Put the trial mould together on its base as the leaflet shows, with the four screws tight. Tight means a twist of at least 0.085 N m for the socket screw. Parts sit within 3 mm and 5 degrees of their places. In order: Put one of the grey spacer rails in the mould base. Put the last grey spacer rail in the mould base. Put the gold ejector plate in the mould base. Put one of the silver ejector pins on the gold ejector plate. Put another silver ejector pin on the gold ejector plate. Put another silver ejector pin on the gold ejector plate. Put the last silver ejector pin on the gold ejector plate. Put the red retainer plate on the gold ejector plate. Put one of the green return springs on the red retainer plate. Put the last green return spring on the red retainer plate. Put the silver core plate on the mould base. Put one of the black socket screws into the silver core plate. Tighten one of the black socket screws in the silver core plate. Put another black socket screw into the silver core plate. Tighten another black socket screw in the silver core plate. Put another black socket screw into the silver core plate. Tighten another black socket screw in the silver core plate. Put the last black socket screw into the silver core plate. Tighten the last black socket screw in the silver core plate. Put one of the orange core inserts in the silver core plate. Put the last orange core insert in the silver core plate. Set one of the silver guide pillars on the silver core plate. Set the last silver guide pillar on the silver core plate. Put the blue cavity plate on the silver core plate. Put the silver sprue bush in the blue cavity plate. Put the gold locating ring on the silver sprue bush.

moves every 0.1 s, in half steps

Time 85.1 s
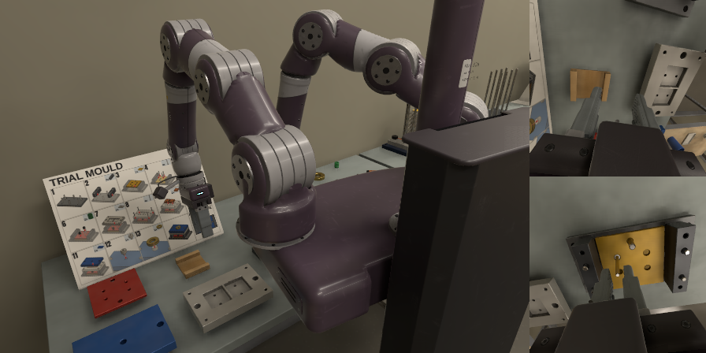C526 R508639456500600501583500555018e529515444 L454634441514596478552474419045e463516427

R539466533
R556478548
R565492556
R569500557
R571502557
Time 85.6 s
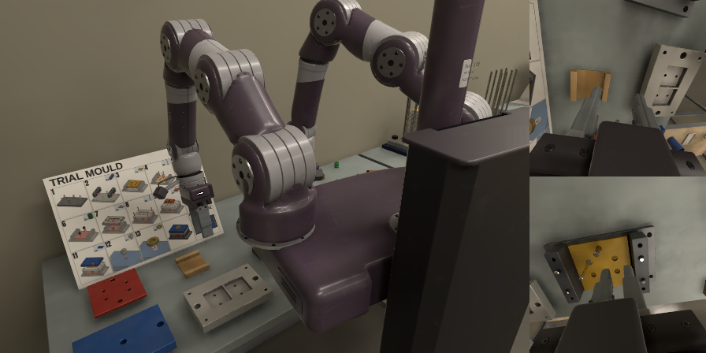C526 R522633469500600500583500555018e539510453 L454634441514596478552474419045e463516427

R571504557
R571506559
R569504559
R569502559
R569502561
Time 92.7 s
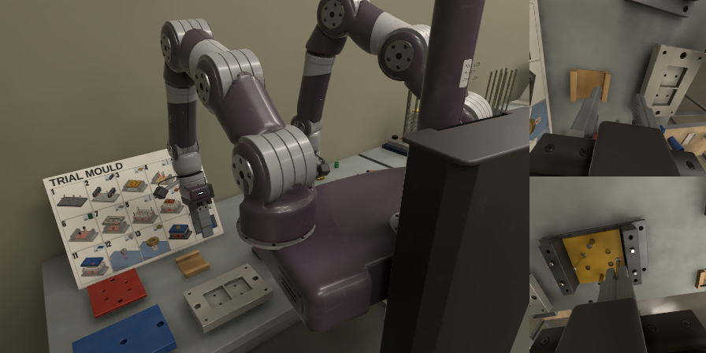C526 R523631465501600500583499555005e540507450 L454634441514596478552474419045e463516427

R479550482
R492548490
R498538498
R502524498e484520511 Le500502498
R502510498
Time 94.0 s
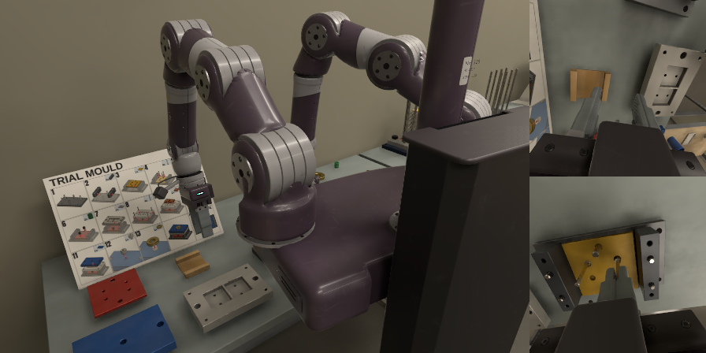C526 R520642463500600500583500555005e534517452 L454634441514596478552474419045e464516427

hold
R500502500
R500504502
R502504502
R502504500
R502504498
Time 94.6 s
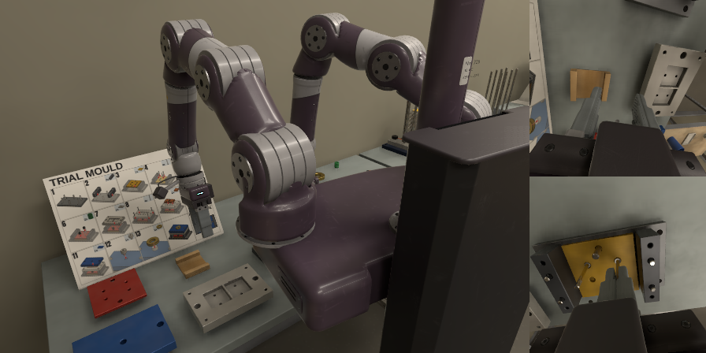C526 R520643464500600499583500555005e533518453 L454634441514596478552474419045e464516427

R502506498
R502506500
hold
R502502498
hold
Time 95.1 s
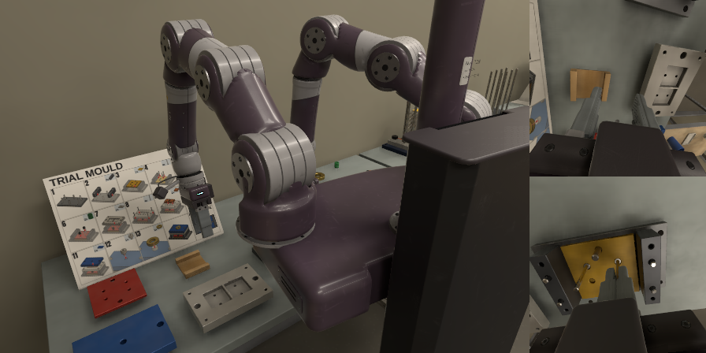C526 R520644464500600500583500555005e533518453 L454634441514596478552474419045e464516427

hold
R502502498500500500514
R502502498500500500513
R502500500
hold
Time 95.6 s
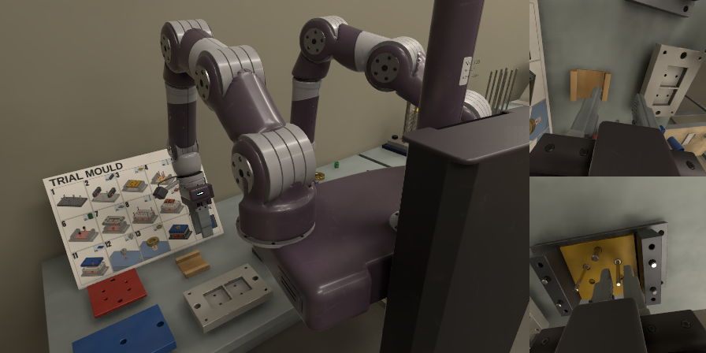C526 R520644464500600500583500555018e533519453 L454634441514596478552474419045e464516427

hold
hold
R502498498
hold
R502498498
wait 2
R502486498
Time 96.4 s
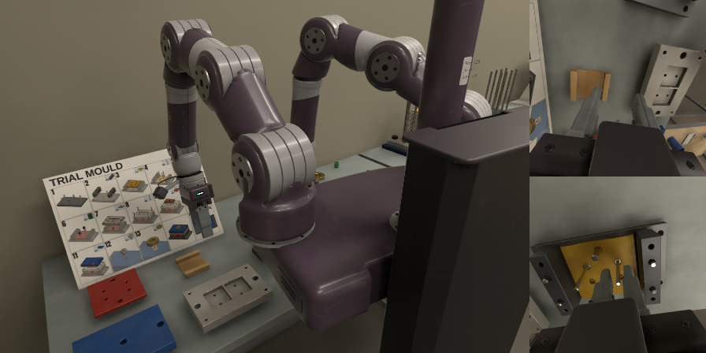C526 R520644464500600500583500555018e533519453 L454634441514596478552474419045e464516427

R504474499
R504466499
R506462501
R520462516
R539466533
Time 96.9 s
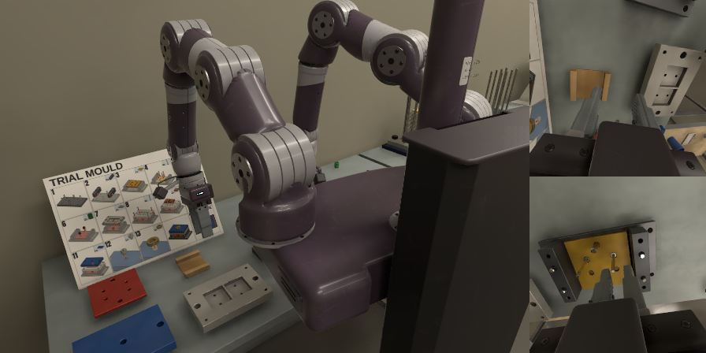C526 R522634466500600500583500555018e537511452 L454634440515596478552474419045e464516427

R554478548
R566490554
R570498555
R572500555
R570500555
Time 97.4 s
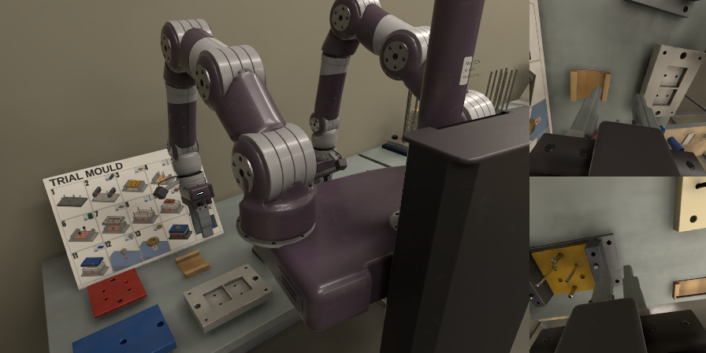C526 R539633480500600499583501555018e550509461 L454634441514596478552474419045e464516427

R569500557
R567502556
R567504556
R567504556
R569504559
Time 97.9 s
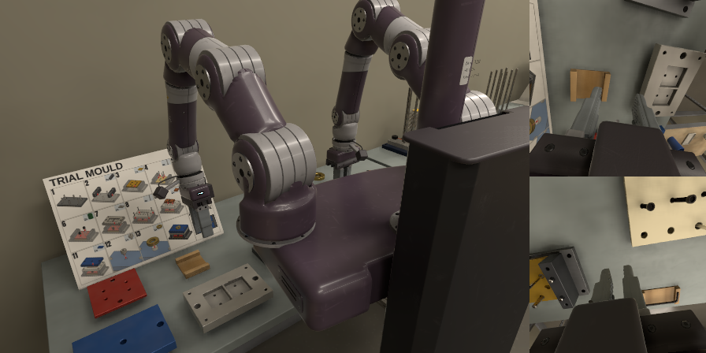C526 R556633496500600499583501555018e564511471 L454634441514596478552474419045e464516427

R567502556
R567502558
R567502558
R567502558
R563506556
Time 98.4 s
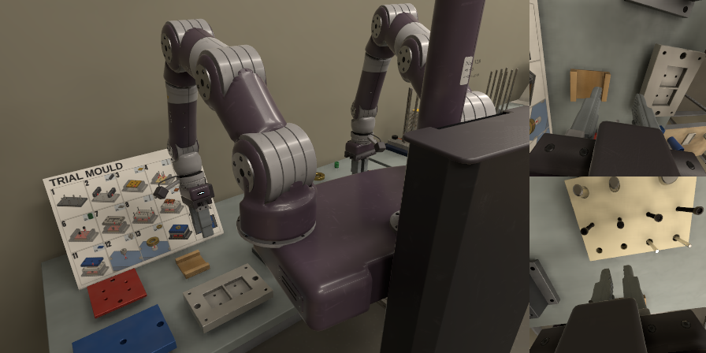C526 R573634511500600499583501555018e577515477 L454634441514596478552474419045e464516427

R560510553
R550518541
R538522529
R523520518
R512512510
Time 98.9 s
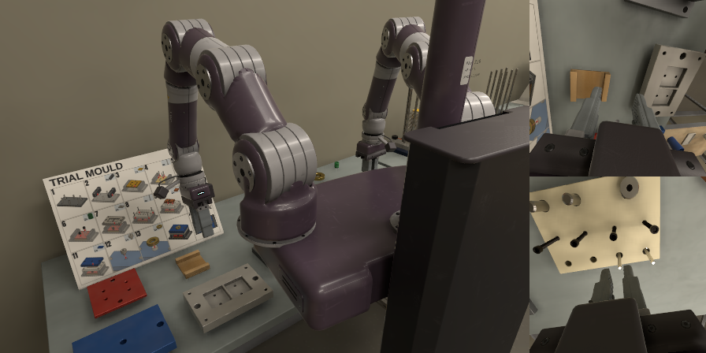C526 R584639520500600499583500555018e585523482 L455634441514596478552474419045e464516427

R505504505
hold
hold
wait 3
R499498496
hold
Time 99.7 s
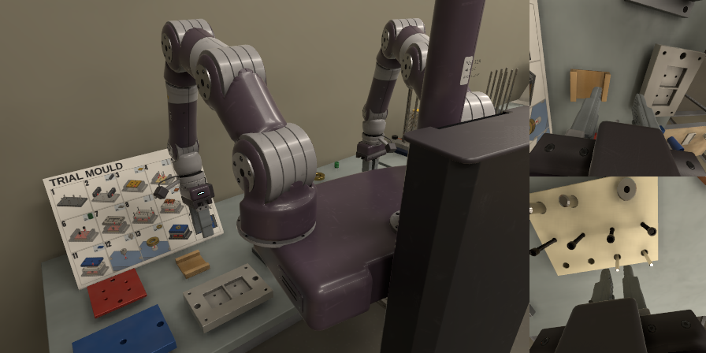C526 R584640520500600500583500555018e585524482 L454634441514596478552474419045e464516427

hold
hold
R498514498
R498528498
R500536500
R502534500
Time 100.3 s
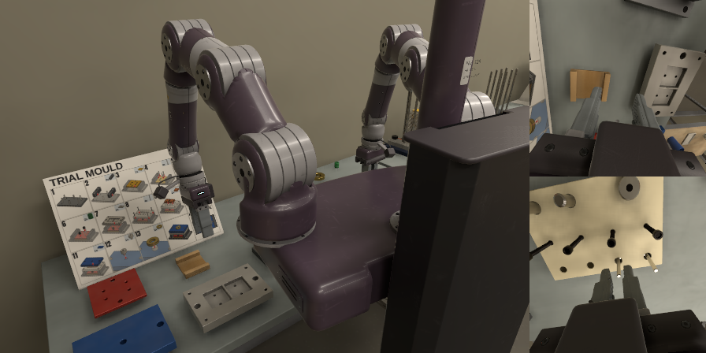C526 R583645520500600499583500555018e585528484 L454634441514596478552474419045e464516427

R500520498
hold
hold
hold
R500498498502500500496
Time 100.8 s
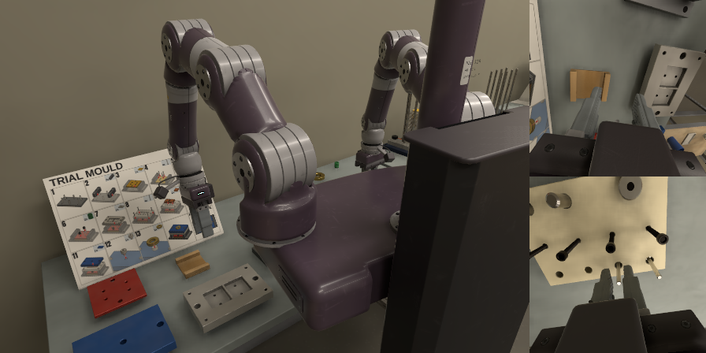C526 R583647520500600500583500555018e585530484 L454634441514596478552474419045e464516427

hold
R502498498500500500496
R500498498500500500496
R500498498500500500497
R500498498500500500497
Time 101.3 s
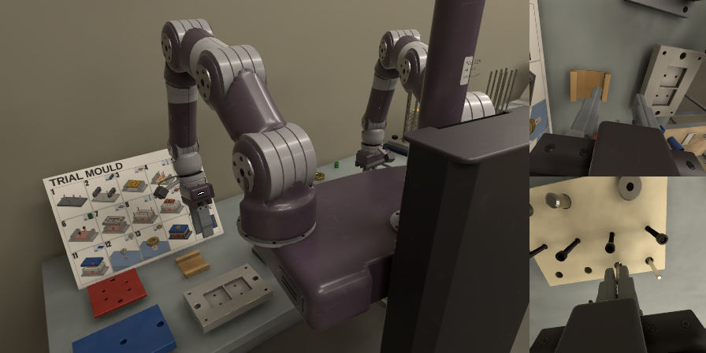C526 R584648520500600500583500555007e585530484 L454634441514596478552474419045e464516427

hold
R500498498500500500497
hold
hold
R500498498500500500506
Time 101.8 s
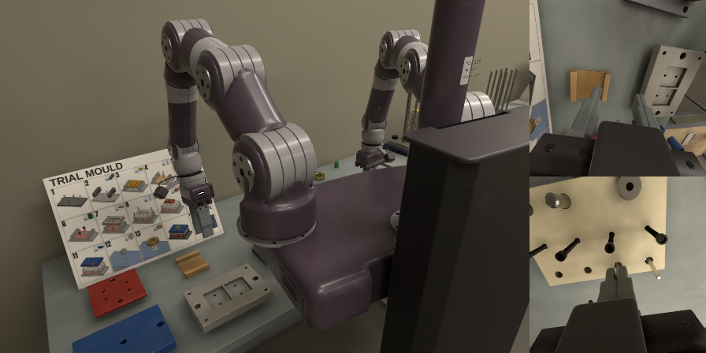C526 R584648520500600500583500555005e585530484 L454634441514596478552474419045e464516427

hold
hold
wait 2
R500486498
R500474498
R500460498
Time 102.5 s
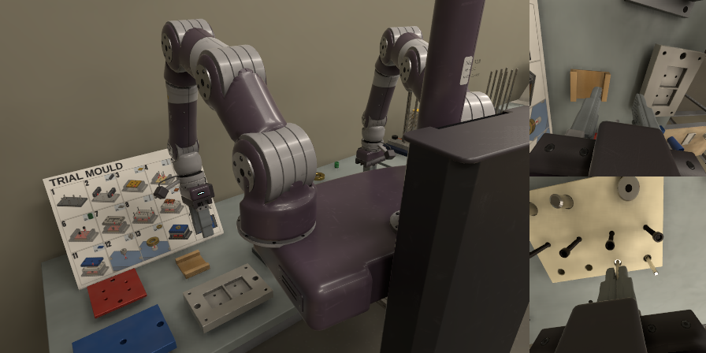C526 R584644521500600500583500555005e585528484 L454634441514596478552474419045e464516427

R501450496
R497436493
R488426486
R471436469
R454454449
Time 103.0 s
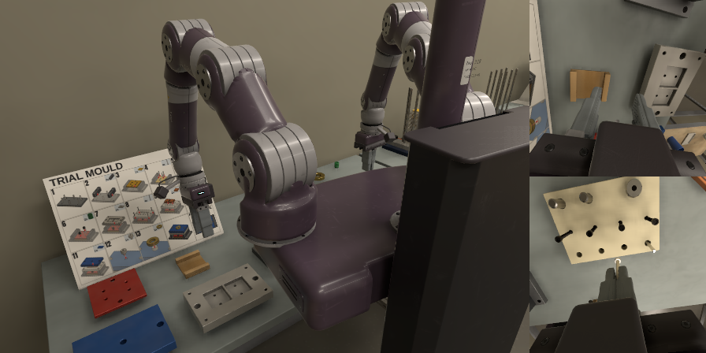C526 R580629516500600500583499555005e583514478 L455634441514596478552474419045e464516427

R443474433
R438488424
R439498422
R439500420
R437502420
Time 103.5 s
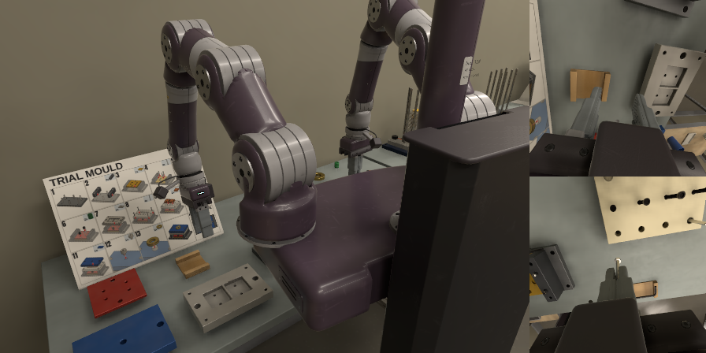C526 R565626499501600500583499555005e572506469 L454634441514596478552474419045e464516427

R437502420
R437502422
R434502423
R434502423
R434502423
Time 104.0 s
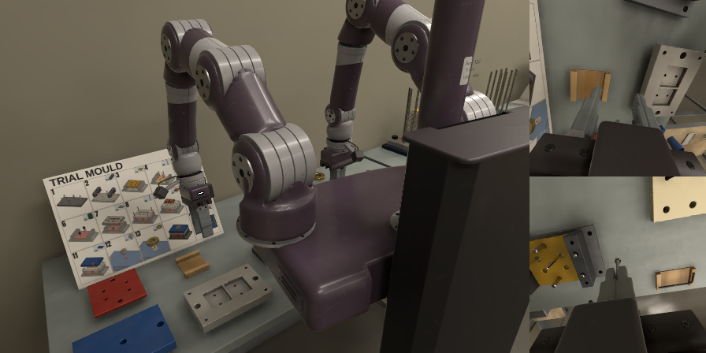C526 R546627478501600501583499555005e558503460 L454634441514596478552474419045e464516427

R436502424
R438500426
R438500436
R439502445
R438504450
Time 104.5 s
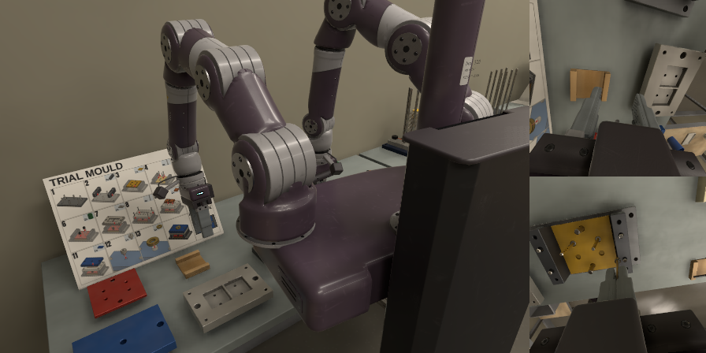C526 R530628461501600500583499555005e545503449 L454634441514596478552474419045e464516427

R439504453
R439506453
R444508452
R450524459
R463540469
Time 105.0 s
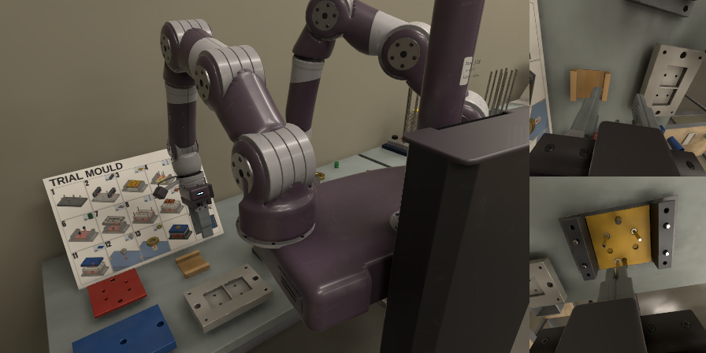C526 R515632450501600500583499555005e534506440 L454634440514596478552474419045e464516427

R479550482
R491550492
R498540498
R500526498
hold
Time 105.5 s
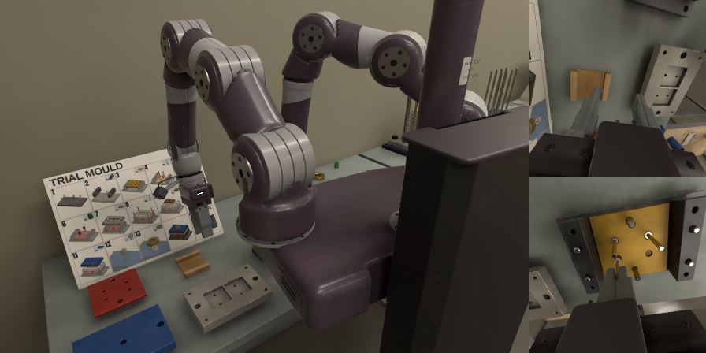C526 R513642449500600500583500555005e528516441 L454634441514596478552474419045e464516427

R502502498
hold
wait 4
R504498501
hold
hold
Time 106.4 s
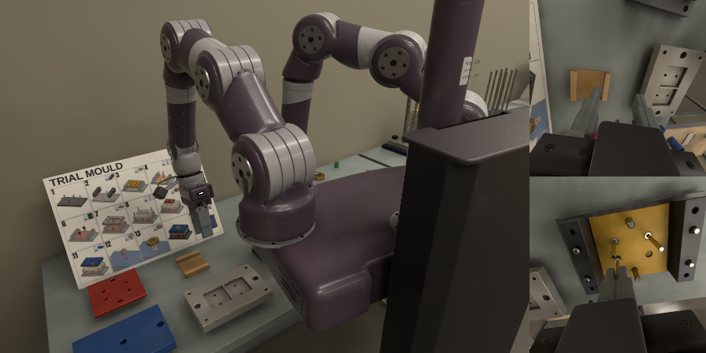C526 R513642449500600500583500555005e528517441 L454634441514596478552474419045e464516427

hold
R502504500
R502506500
R504506501
R504504501
R504504501
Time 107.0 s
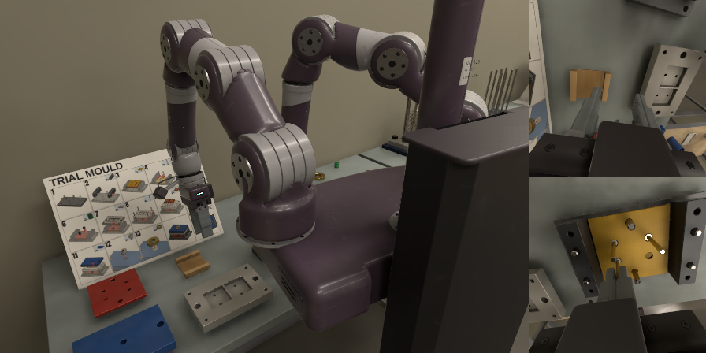C526 R513643449500600500583500555005e527518442 L454634441514596478552474419045e464516427

R502504500
R502504500
R502504500
hold
hold
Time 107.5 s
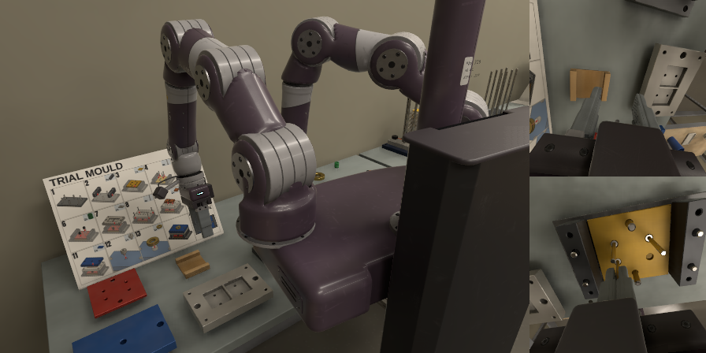C526 R513644450500600500583500555005e527519442 L454634440514596478552474419045e464516427

R504504499502500500514
R504504499502500500513
hold
hold
hold
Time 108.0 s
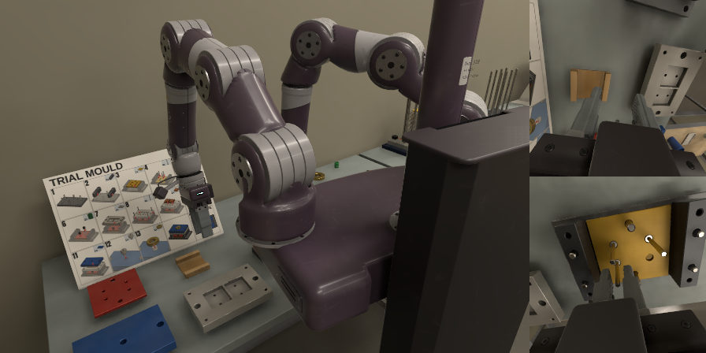C526 R513645450500600500583500555018e527519442 L454634441514596478552474419045e464516427

hold
hold
hold
R502486498
R502476498
R502470498
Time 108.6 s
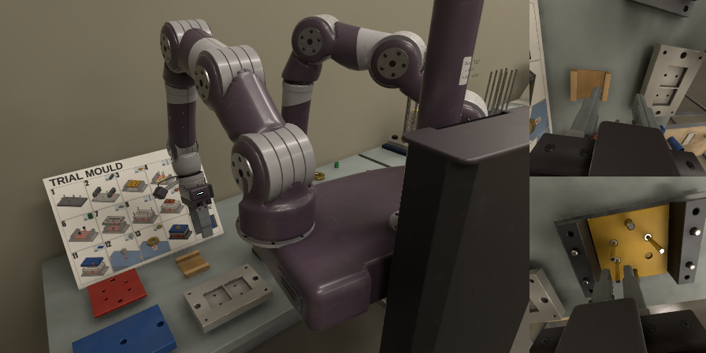C526 R513642449500600500583500555018e528517441 L454634441514596478552474419045e464516427

R504470501
R514466511
R528466525
R547474543
R562484553
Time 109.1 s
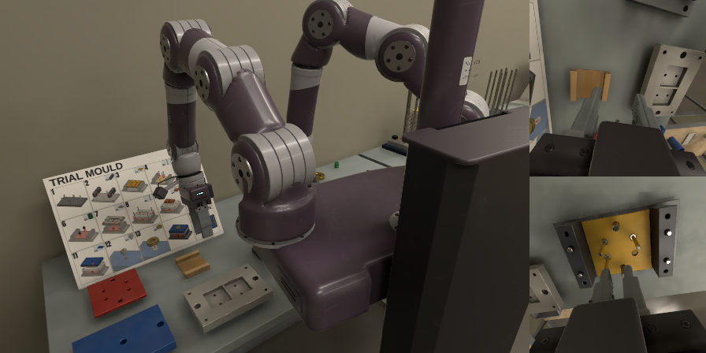C526 R518634455500600500583500555018e534510444 L454634441515596478552474419045e464516427

R569494559
R566498562500500500500
R568500563
R568500563
R569500561
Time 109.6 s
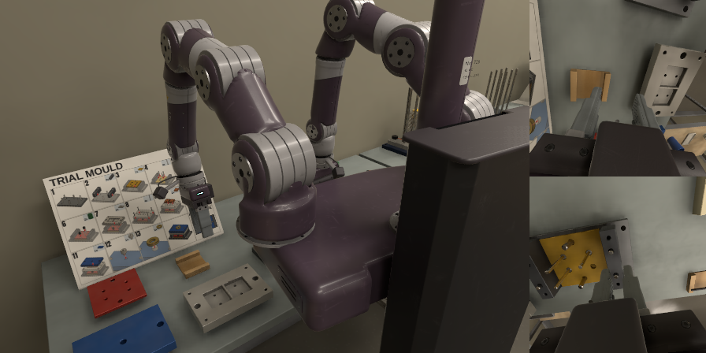C526 R535634471499600500583501555018e547509457 L454634441514596478552474419045e464516427

R570500561
R570500563
R570502565
R570502563
R567500560
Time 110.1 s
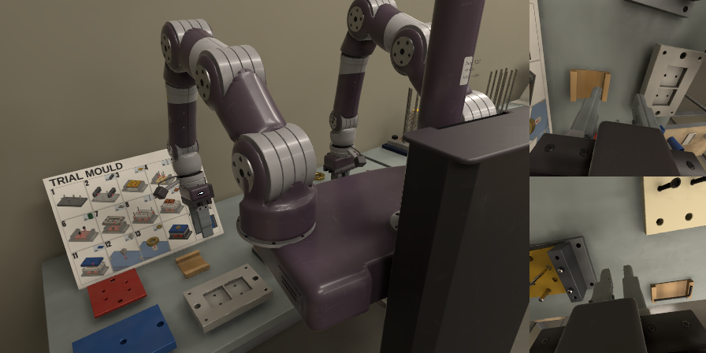C526 R553634488499600499583501555018e562510468 L454634441514596478552474419045e464516427

R569500559
R569500559
R569500561
R570500565
R566498564
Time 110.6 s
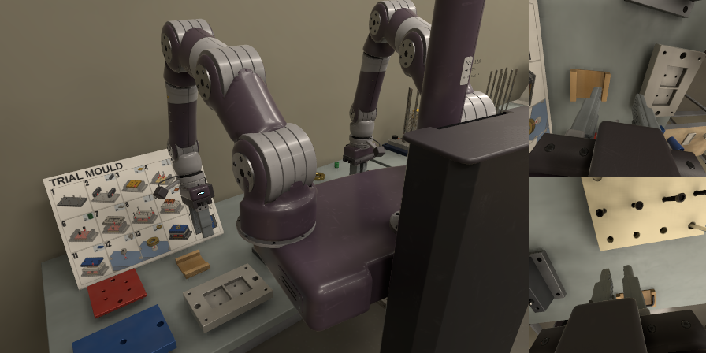C526 R569634502499600499583501555018e576514475 L454634441514596478552474419045e464516427

R566498564
R566500562
R567502560
R559506557
R548512549
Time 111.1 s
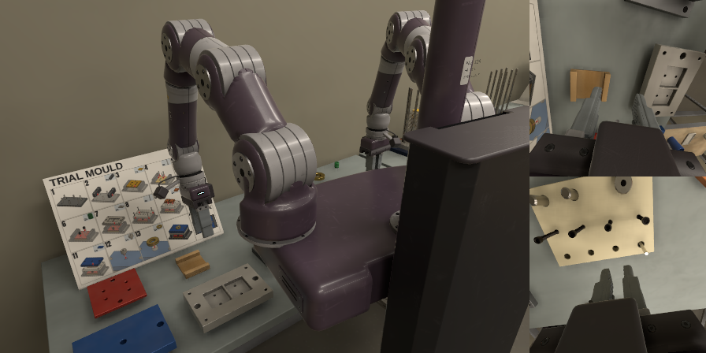C526 R587635520499600499583501555018e588520480 L454634441514596478552474419045e464516427

R538518537
R530520526
R522516516
R514510511
hold
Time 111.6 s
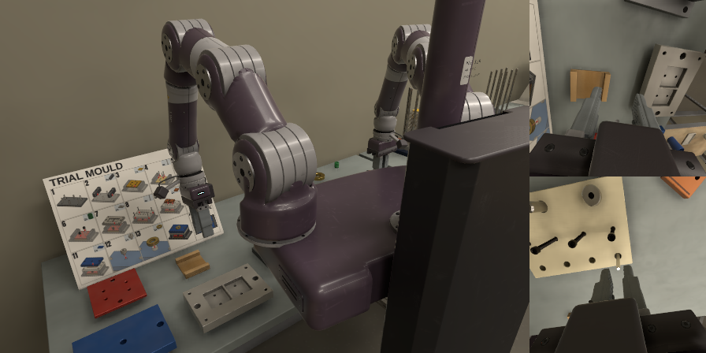C526 R595639527500600500583500555018e592527483 L455634441514596478552474419045e464516427

hold
hold
R500498498
R500502498
R500514498
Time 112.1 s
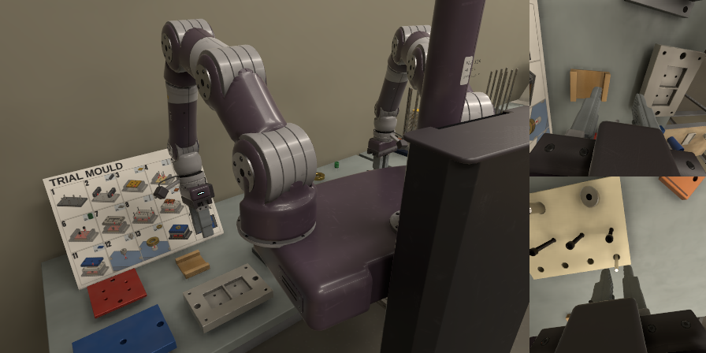C526 R595640527500600500583500555018e592528483 L454634441514596478552474419045e464516427

R499526496
R498534498
R498534500
R498520498
hold
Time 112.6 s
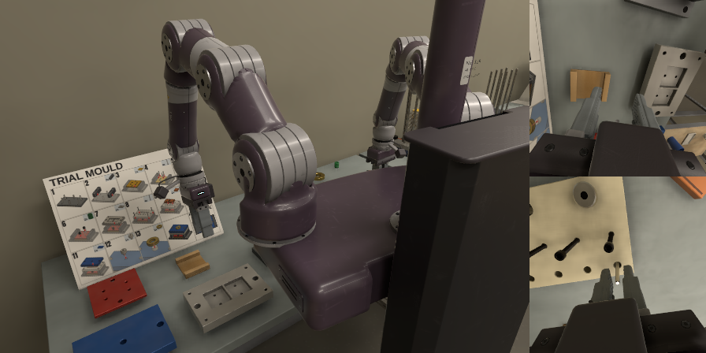C526 R594648527500600500583500555018e592534485 L455634441514596478552474419045e464516427

R500498498
hold
R500498498500500500496
hold
R500496498500500500496
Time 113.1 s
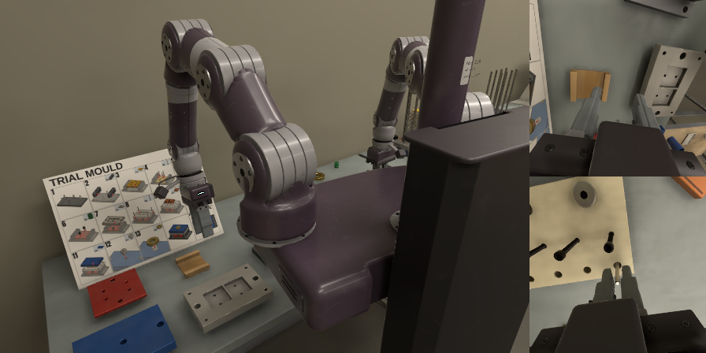C526 R594648527500600500583500555010e592534485 L455634441514596478552474419045e464516427

hold
R500498498500500500497
hold
R498498498500500500497
hold
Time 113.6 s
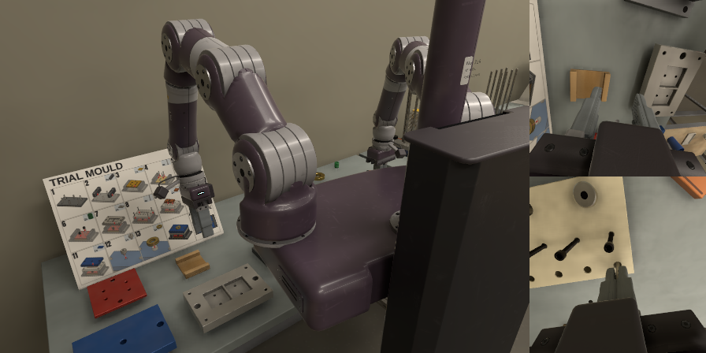C526 R594648527500600500583500555005e592534485 L454634441514596478552474419045e464516427

R500498498
R500498498500500500506
hold
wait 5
R499498496
hold
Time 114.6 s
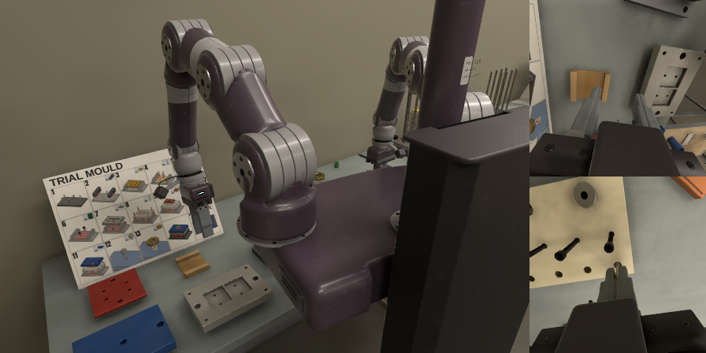C526 R594648527500600499583500555005e592534485 L455634441514596478552474419045e464516427

R498498498
hold
hold
R500488498
R500478498
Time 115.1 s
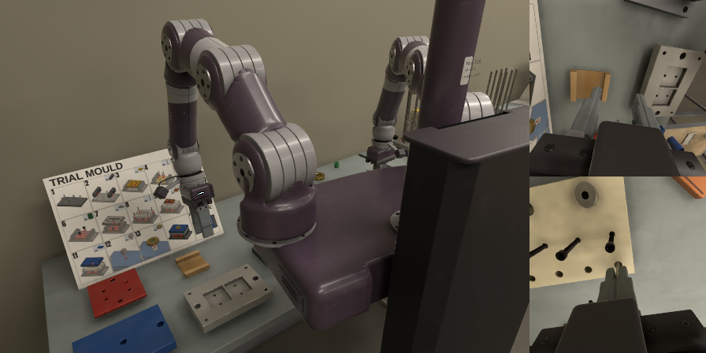C526 R594647527500600499583500555005e592534485 L455634441514596478552474419045e464516427

R500462498
R499448496
R497432493
R491424484
R471434467500500500500
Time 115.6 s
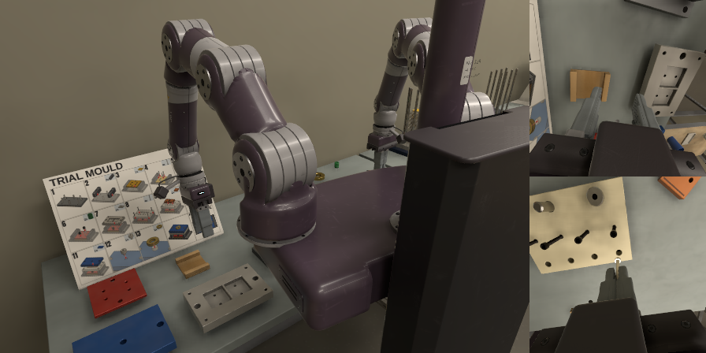C526 R593633526500600500583500555005e591522481 L455634441514596478552474419045e464516427

R452452447
R437476432
R430492427
R430502427
R434502427
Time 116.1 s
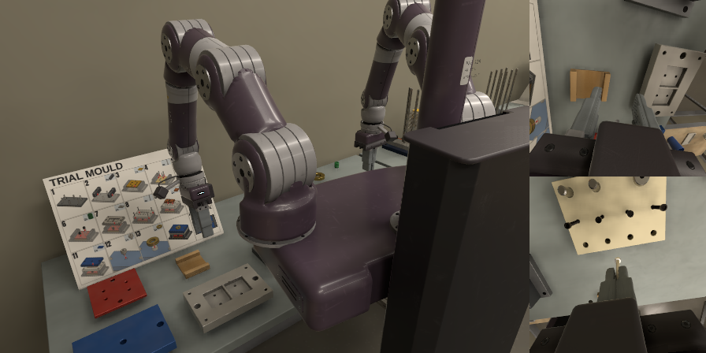C526 R578627510500600501583499555005e581510473 L454634441514596478552474419045e464516427

R434504425
R434502425
R434500427
R434500427
R436500426
